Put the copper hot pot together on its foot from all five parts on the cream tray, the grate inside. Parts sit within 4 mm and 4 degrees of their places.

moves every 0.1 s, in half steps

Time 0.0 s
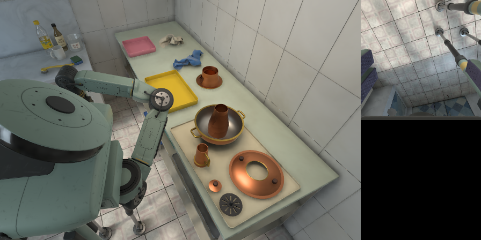C547 R393679413500600500511500401120e478647409

hold
R500494500
R500480500e500482500
R500466500e500464500
R500460500e500456500
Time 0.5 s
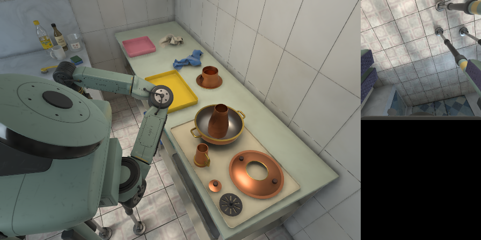C547 R393674413500600500511500401120e478643409

R500466500e502462501
R500480500e502478501
R500492500
hold
hold
hold
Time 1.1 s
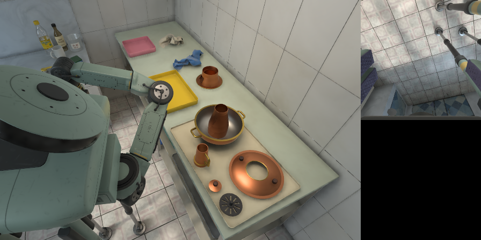C547 R393670413500600500511500401120e478637409

R526502492
R554504482500502500500
R586504474500504500500
R607504468500506500500
R621504464500506500500
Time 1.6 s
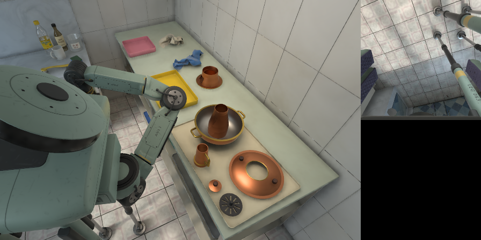C547 R409671408500600501509501400120e494641403

R626502463498506499500e613514417
R624502463499506497500e614498390
R622504462499506497500e605502379
R622506462499506497500e596510367
R624506463496506499500e582502344
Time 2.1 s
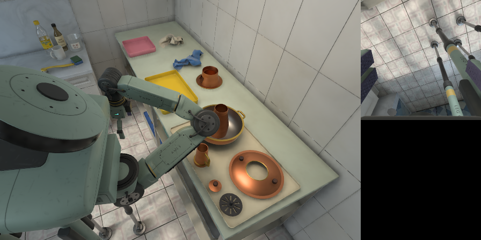C547 R441672398499600501503501400120e523644374

R624506461496506499500e565492319
R624506463499506497500e546498319
R626508461499506497500e527502315
R627508459499506497500e502498313
R622510456499506497500e479492321
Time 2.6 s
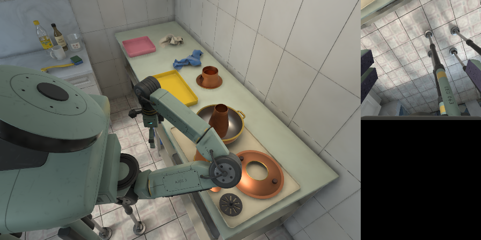C547 R474674388499600500498500400120e533645327

R623514452501506498500e465500335
R617518452501506498500e461508363
R615522449499506497460e453508380
R615526445499506497460e446504390
R612532442501506498460e438498400
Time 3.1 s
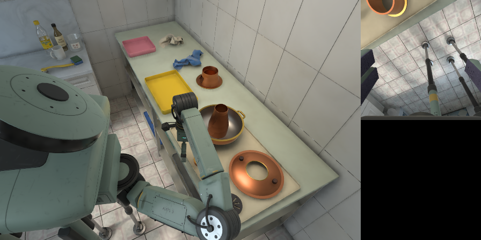C547 R505680374499600500492500400116e522647290

R608536440501506498460e441500416
R607540436499506497460e446504432
R603544435499506497465e461520445
R600548432499506497500e459512451
R598554427501506498500e462516456
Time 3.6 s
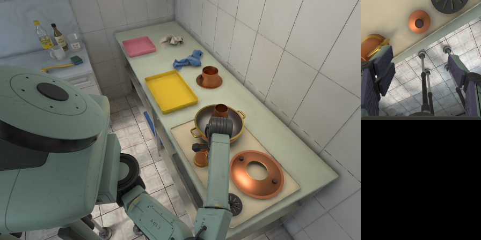C547 R533691357499600500487500401072e509650272

R591554427499506497500e474528464
R586556429499506497500e483540469
R577554432499506497500
R560544446
R542530463499502497500
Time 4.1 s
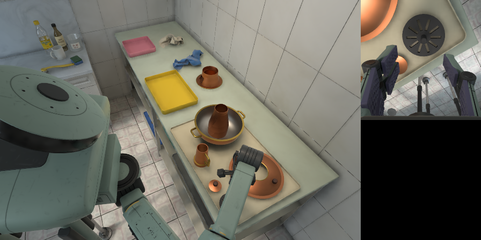C547 R553705338499600500482500402065e504658264

R522514484
hold
R502500501
hold
R499504502500500500480
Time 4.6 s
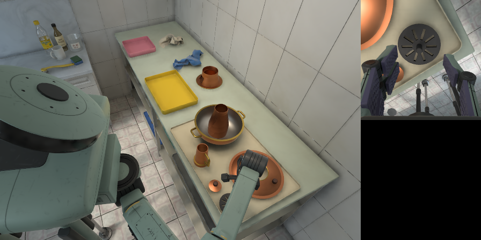C547 R556707336500600500482500402065e504660264

R494518504
R488536505500502500462
R484550505
R484558505
R490558505
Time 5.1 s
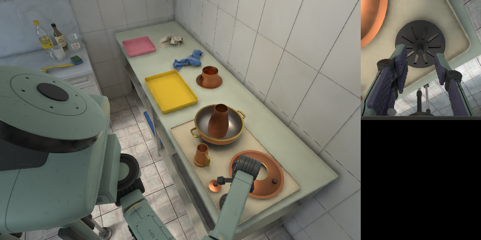C547 R553716338500600500481500402035e504664263

R497556503
R499546502
R500536500
R500522500
hold
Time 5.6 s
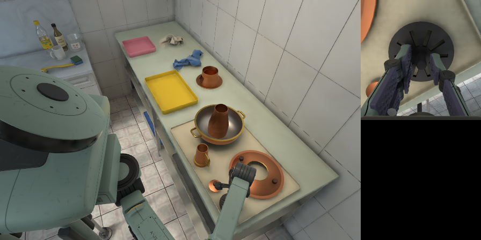C547 R552728338500600500481500402027e504670262

hold
R500498500501500498473
hold
hold
hold
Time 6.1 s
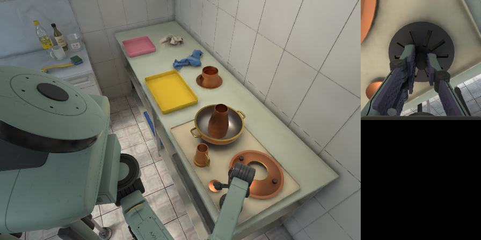C547 R552727338500600500481500402013e504670262

hold
hold
hold
hold
R500478500
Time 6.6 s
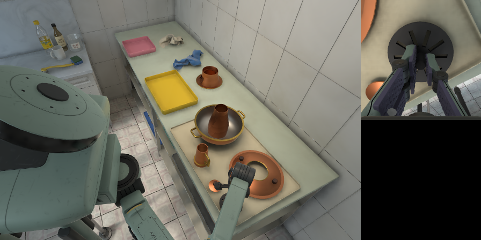C547 R552727338500600500481500402012e504670262

R503454503500498500500
R517440514500492500500
R533438528500484500500
R553444543500474500500
R569450558500466500500
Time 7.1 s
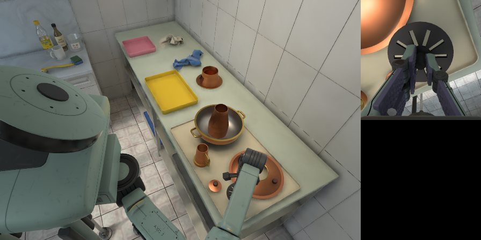C547 R561713345500600500496500400012e510663268

R577452567500462500500
R582452571501460498500
R583452569501458498500
R580452564499460497500
R574456562499464497500
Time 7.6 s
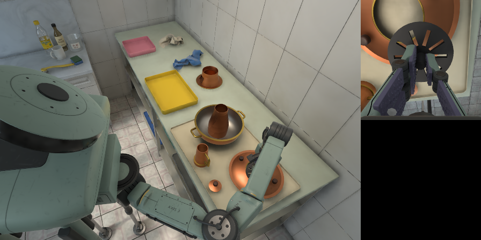C547 R583700363499600500532500405012e527658291

R566462555501468498500
R550470541501474496500
R535478528501482496500
R518488514
hold
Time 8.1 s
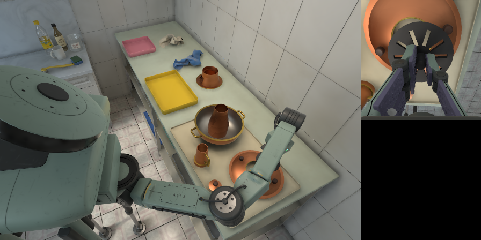C547 R592694371500600501548500412012e533655307

hold
hold
hold
B500502501
B501506502
B501510503
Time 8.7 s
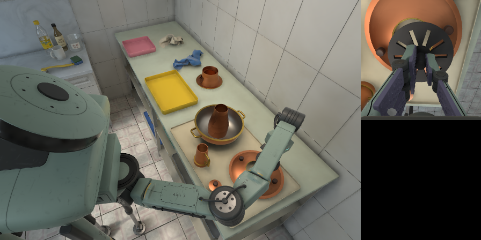C547 R592694372500600501548500412012e532655308

B501514504
B501519506
B502523507
B503526508
B503529509
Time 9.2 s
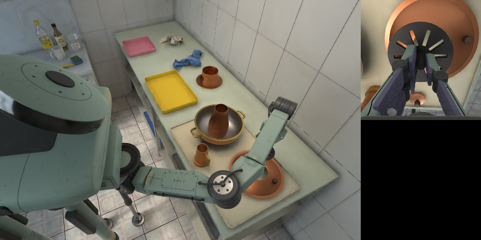C547 R591694387500600501549500413012e533655321

B503533510
B503535510
B503538511
B503540512
B503543513
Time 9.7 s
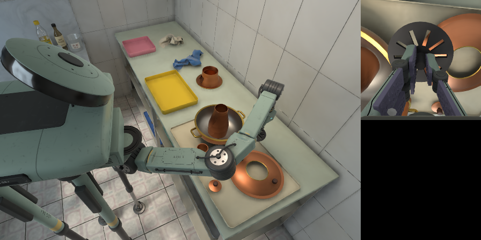C547 R588694414500600501553500415012e532655346

B504544514
B504544514
B504544514
B503545514
B503545513
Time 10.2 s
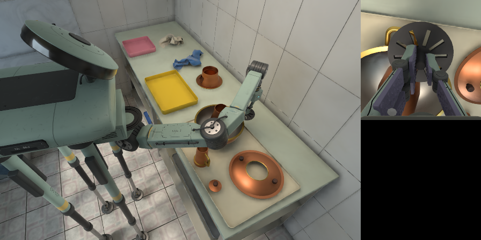C547 R582694448500600500557500418012e530655377

B504545513
B504543513
B504542513
B503540512
B503539512
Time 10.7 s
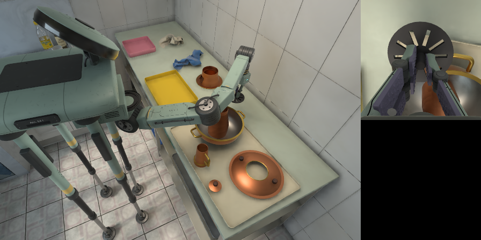C547 R575694479500600501561500421012e526655406

B503536511
B503532510
B502528509
B502525508
B502523507
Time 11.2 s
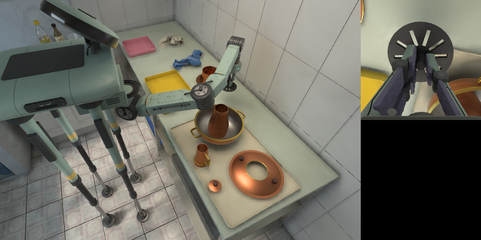C547 R569694503500600501564500423012e523655428

B502519506
B501515504
B501510503
B501506502
hold
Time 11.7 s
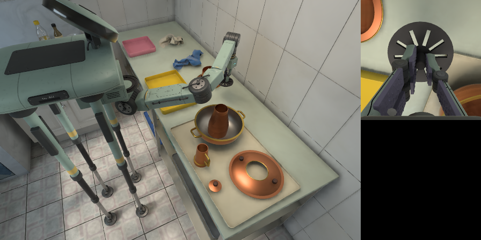C547 R566694513500600501565500424012e521655437

hold
hold
hold
hold
R491500522500504500500
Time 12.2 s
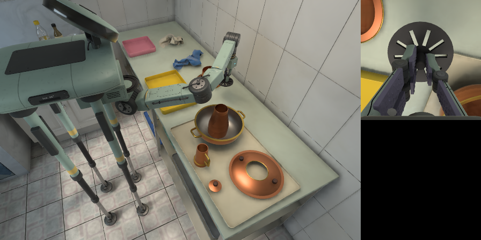C547 R566694513500600501565500424012e521655437

R482500549500510500500
R470502581500514500500
R460504603500518500500
R455504614500520500500
R453502617500520500500
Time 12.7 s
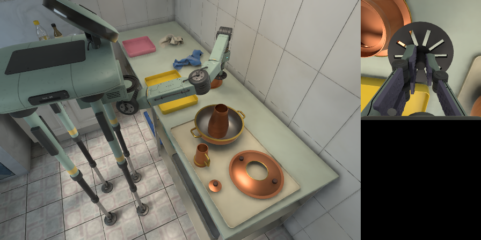C547 R558696534500600500554500416012e521655454

R458500610500520500500
R462502603501518498500
R470512581501514498500
R477522558501510498500
R488534530500506500500
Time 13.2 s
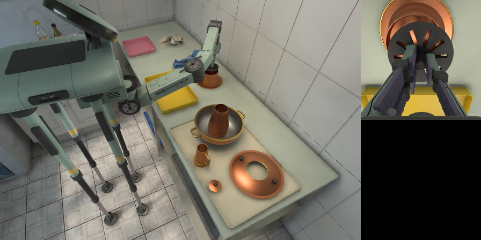C547 R549699558500600499541500409012e516655476

R497536510502502501500
R499524502
hold
hold
hold
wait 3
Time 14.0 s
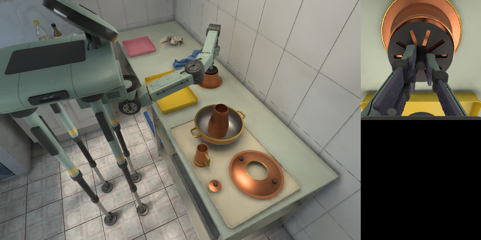C547 R548704560500600500540500409012e517658476

R501496498
hold
hold
hold
R500502500
R502504501
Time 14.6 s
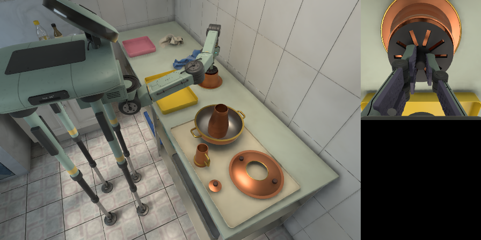C547 R548704560500600500540500409012e517658476

R502508501
R502508501
R500510500
R500510500
R500510500
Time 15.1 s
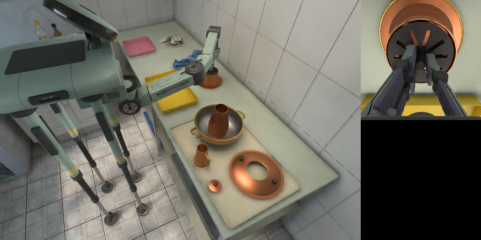C547 R549707560500600500540500409012e517660476

R500510500
R501510498
R501510498
R500510500
R500510500
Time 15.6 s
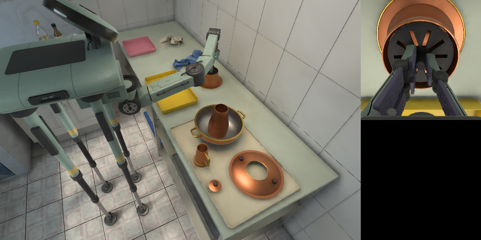C547 R549710560500600500540500409012e518661476

R500508500
R500508500
R500508500
R500498500
hold
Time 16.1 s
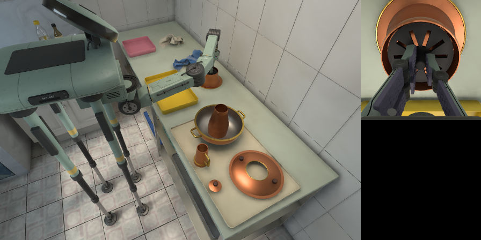C547 R549711560500600500540500409012e518662476

hold
hold
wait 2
R501500498500500500517
hold
hold
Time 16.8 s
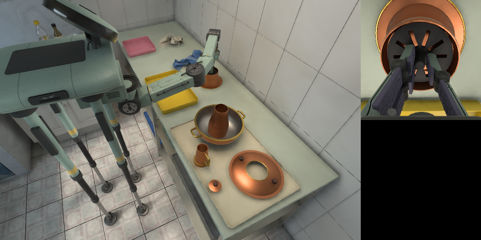C547 R549711560500600500540500409020e518662475

hold
hold
hold
R500494500
R500472500
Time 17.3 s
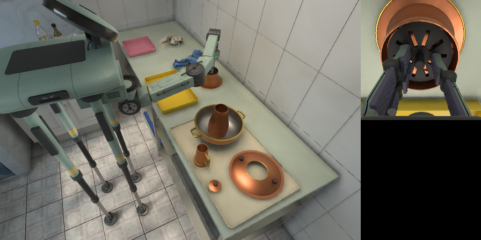C547 R549710560500600500540500409030e518662475

R499446497
R498432487501502498500
R497430470501504498500
R498436441501510496500
R498442411502514494500
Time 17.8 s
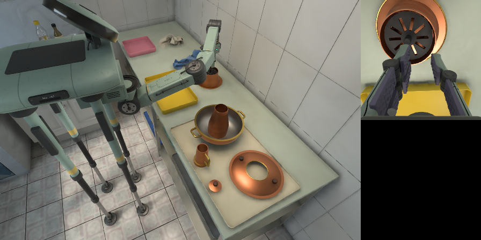C547 R548693550503600501536500407030e518653469

R497450394502514494500
R497452387502514494540
R495456380500516494540
R494462378500516494540
R496470377502516494540
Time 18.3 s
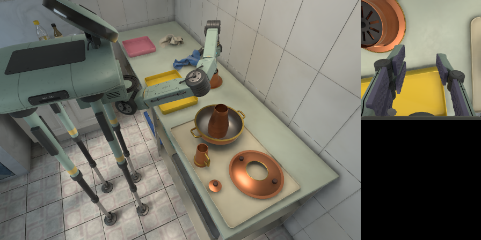C547 R547681520510599502523500403049e518645438

R497476375501516496540
R495484372499518496540
R495490374500516494533
R495490372500516494500
R495488374500516494500
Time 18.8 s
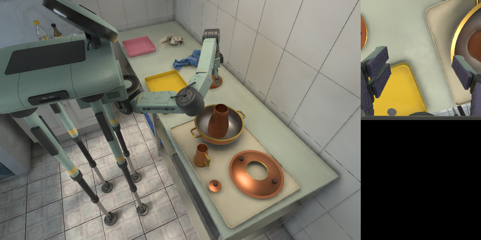C547 R545677487517598502508501400093e508644407

R495490374498516493500
R493490372498516493500
R493488372499516496500
R495488372499516496500e419500419
R495490379498516493500e410488427
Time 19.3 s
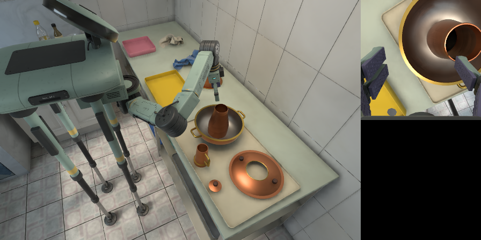C547 R544674453524597499494500400095e490646382

R495492391498514493500e419494440
R496494415499512496500e442506458
R499498445499508497500
R500498473
hold
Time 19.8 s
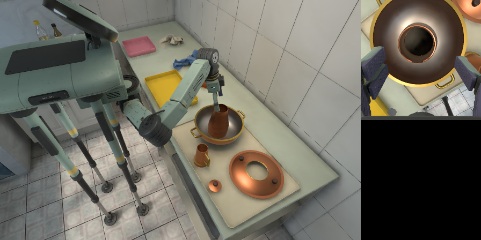C547 R543673437527596496486500401095e476647372

hold
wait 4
R499502502
hold
hold
R502502501500500500485
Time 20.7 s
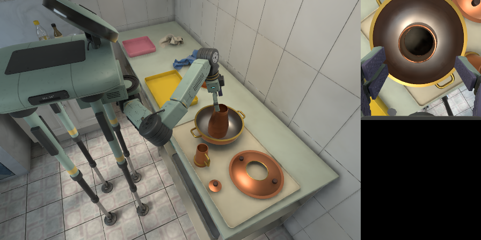C547 R543673437527596496486500401095e476647372

R511512504500498500500
R521526507500496500500
R522540505
R516548501500498500500
R511546499
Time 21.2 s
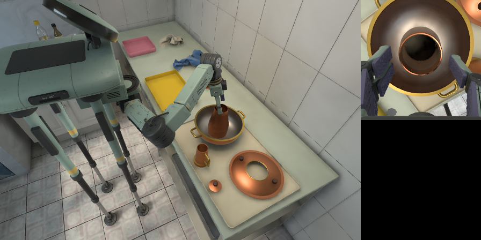C547 R547681438526596496488500401080e479651372

R509534499
R504520499
hold
hold
R500498500500500500460
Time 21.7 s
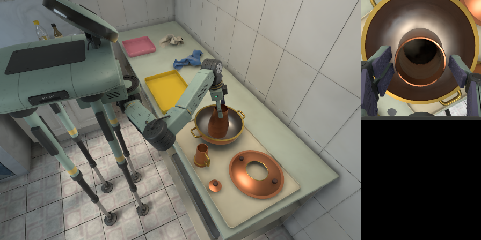C547 R548686438527596496488500401080e479653371

R500498500500500500460
R500500500500500500460
R500500500500500500460
R501500498500500500460
R500500500500500500490
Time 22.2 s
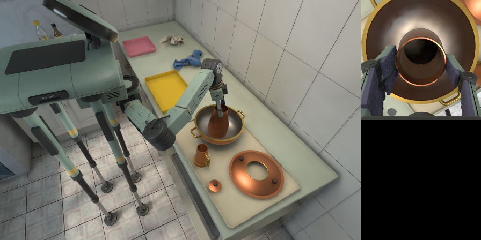C547 R548686438527596497488500401067e479653371

R500500500500500500490
R500500500500500500490
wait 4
R501498498
R501494498
R501490498
R500486500
R498482499
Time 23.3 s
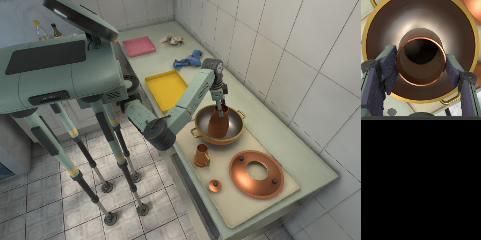C547 R548685438526596497488500401066e479653372

R497476501
R497470501
R499458504
R498450506501498498500
R498446514501496498500
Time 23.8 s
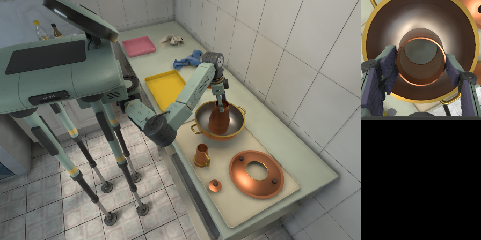C547 R548677439526596497490500401066e480649373

R498448527501490498500
R497446541500484500500
R497446547500480500500
R495448553501480498500
R497450554501480498500
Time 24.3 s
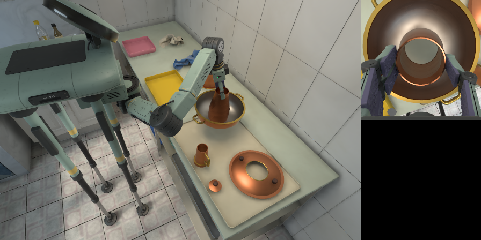C547 R548665450526596501505500400066e485643380

R497452556501480498500
R496460558501480498500
R497466560501480498500
R497472562500480500500
R496476564501480498500
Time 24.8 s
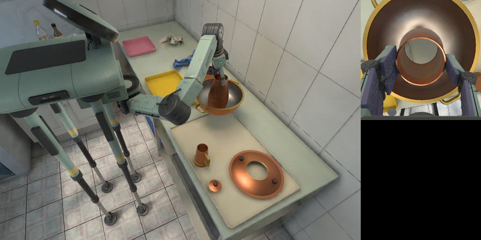C547 R548658466525597506524500403066e493639390

R495484566501480498500
R498488565501482498500
R497492554500484500500
R496492545501486498500
R496492530501490498500
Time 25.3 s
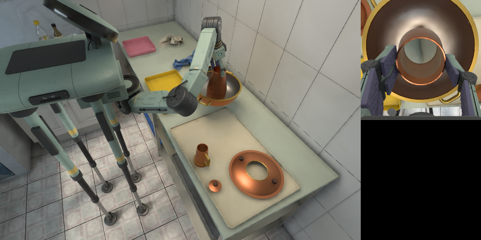C547 R547657481525596510539500408066e500637399

R496492520501494498500
R497492510
hold
R498492499
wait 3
R496490499
hold
R496490499
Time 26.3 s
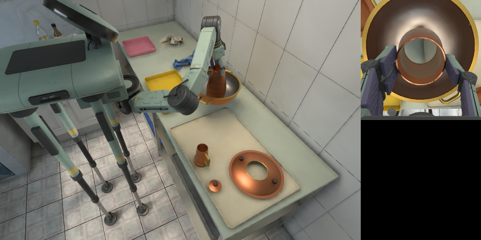C547 R547657483525596511540500408066e501637401

hold
hold
R497488510
R497486522
R497484535
R498484544
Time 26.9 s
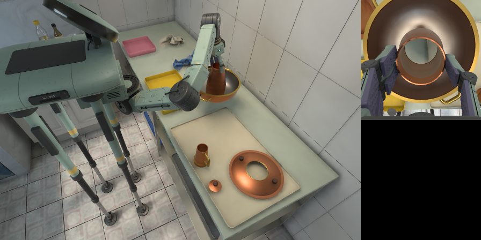C547 R547656489524596510540500408066e503635405

R499480554
R499478561
R499478567
R499480567
R497478566
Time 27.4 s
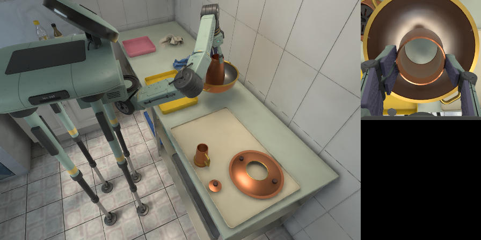C547 R547653506524596510540500408066e507631419

R497478566e523506566
R497478566
R499480567
R498480565
R495480566
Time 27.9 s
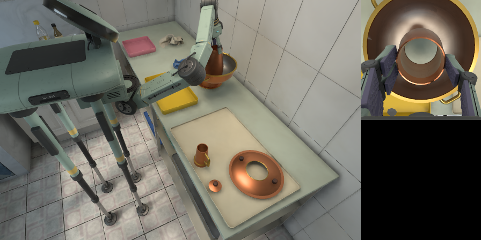C547 R548649524524597510540500408066e510630437

R497482568
R497486566
R497494566
R497500566
R500508565
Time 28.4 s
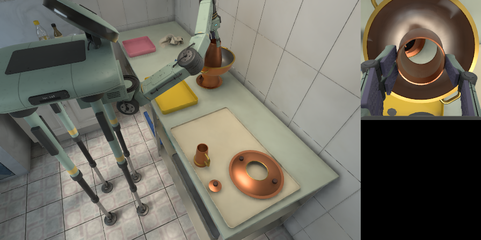C547 R548650542524596510540500408066e510629455

R498512565503498499500
R498514558
R497512554
R498510546
R499508535
